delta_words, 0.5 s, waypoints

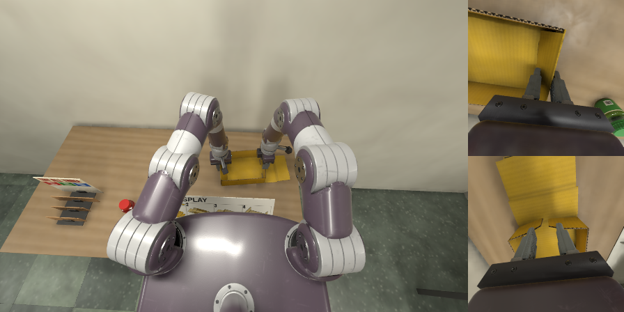R 149 847 459, 1 100 1, 7 1 -100, 41. L -60 867 443, 0 100 0, -100 0 -8, 23. Base. Camera 918, 0 86 51, 100 0 0

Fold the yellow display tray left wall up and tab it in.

R down 5 near 2 tipnear 1 tipleft 1 open 1 L left 1 tipleft 1 close 4 B501500500
